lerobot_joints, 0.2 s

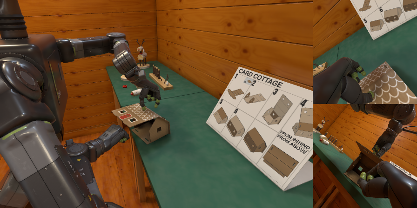R joints 29 40 -103 131 -64 -64 89, 257 16 37, 58 41 -71, 58 41 71, 0, tips 35 65 102, 21 42 63, 5 40 64, -10 38 59, -22 37 55. L joints 92 29 -97 125 56 -96 111, 389 70 135, -9 -3 -100, -97 -24 9, 27, tips 15 -18 124, 15 -78 125, 6 -44 74, -10 -40 66, -21 -39 60. Torso joints 295. Base. Camera 197 -636 503, 27 86 -44, 95 -32 -4
{"right_j1.pos": 28.7, "right_j2.pos": 39.6, "right_j3.pos": -102.7, "right_j4.pos": 130.6, "right_j5.pos": -64.2, "right_j6.pos": -64.0, "right_j7.pos": 88.9, "right_grip.pos": 0, "right_thumb_x.pos": 35.4, "right_thumb_y.pos": 65.4, "right_thumb_z.pos": 101.6, "right_index_x.pos": 20.9, "right_index_y.pos": 41.8, "right_index_z.pos": 63.4, "right_middle_x.pos": 5.4, "right_middle_y.pos": 40.4, "right_middle_z.pos": 63.7, "right_ring_x.pos": -9.7, "right_ring_y.pos": 37.8, "right_ring_z.pos": 58.7, "right_little_x.pos": -22.3, "right_little_y.pos": 37.3, "right_little_z.pos": 54.7, "left_j1.pos": 91.8, "left_j2.pos": 29.2, "left_j3.pos": -96.8, "left_j4.pos": 125.5, "left_j5.pos": 55.9, "left_j6.pos": -95.7, "left_j7.pos": 110.6, "left_grip.pos": 29, "left_thumb_x.pos": 15.0, "left_thumb_y.pos": -18.5, "left_thumb_z.pos": 124.1, "left_index_x.pos": 15.1, "left_index_y.pos": -78.2, "left_index_z.pos": 125.3, "left_middle_x.pos": 6.3, "left_middle_y.pos": -43.6, "left_middle_z.pos": 74.3, "left_ring_x.pos": -9.6, "left_ring_y.pos": -40.5, "left_ring_z.pos": 65.7, "left_little_x.pos": -21.3, "left_little_y.pos": -38.9, "left_little_z.pos": 59.7, "t1.pos": 294.7, "forward.pos": 0.0, "left.pos": 0.0, "turn_left.pos": 0.0}

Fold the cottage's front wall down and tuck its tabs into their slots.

{"right_j1.pos": 28.8, "right_j2.pos": 39.5, "right_j3.pos": -102.7, "right_j4.pos": 130.6, "right_j5.pos": -64.1, "right_j6.pos": -64.0, "right_j7.pos": 88.9, "right_grip.pos": 0, "right_thumb_x.pos": 33.9, "right_thumb_y.pos": 65.2, "right_thumb_z.pos": 101.3, "right_index_x.pos": 20.9, "right_index_y.pos": 41.7, "right_index_z.pos": 63.3, "right_middle_x.pos": 5.4, "right_middle_y.pos": 40.4, "right_middle_z.pos": 63.6, "right_ring_x.pos": -9.7, "right_ring_y.pos": 38.1, "right_ring_z.pos": 58.1, "right_little_x.pos": -22.1, "right_little_y.pos": 37.3, "right_little_z.pos": 54.6, "left_j1.pos": 90.6, "left_j2.pos": 29.1, "left_j3.pos": -97.4, "left_j4.pos": 125.4, "left_j5.pos": 55.6, "left_j6.pos": -95.3, "left_j7.pos": 110.9, "left_grip.pos": 34, "left_thumb_x.pos": 15.0, "left_thumb_y.pos": -13.7, "left_thumb_z.pos": 124.1, "left_index_x.pos": 15.1, "left_index_y.pos": -78.4, "left_index_z.pos": 125.3, "left_middle_x.pos": 6.3, "left_middle_y.pos": -43.6, "left_middle_z.pos": 74.8, "left_ring_x.pos": -9.6, "left_ring_y.pos": -40.5, "left_ring_z.pos": 65.8, "left_little_x.pos": -21.4, "left_little_y.pos": -39.0, "left_little_z.pos": 59.2, "t1.pos": 294.5, "forward.pos": -0.1, "left.pos": 0.0, "turn_left.pos": 0.0}
